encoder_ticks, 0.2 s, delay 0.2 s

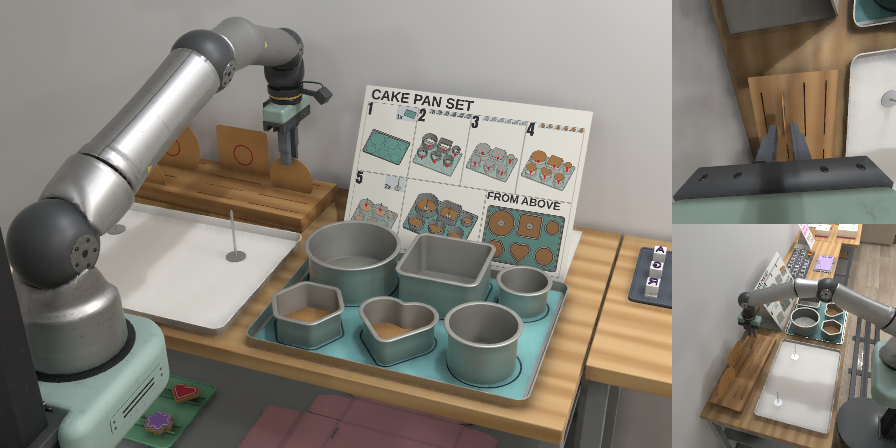R joints 8 65 18 47 -18 69 101, 746 -8 948, 0 0 -100, -100 7 0, 18. Torso joints 590. Base. Camera -776 -733 1736, 81 33 -49, 36 -93 -3
2136,2792,2256,2588,1848,2839,3194,18,590,0,0,2048

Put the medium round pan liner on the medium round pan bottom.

2138,2786,2255,2600,1848,2831,3196,0,590,0,0,2048
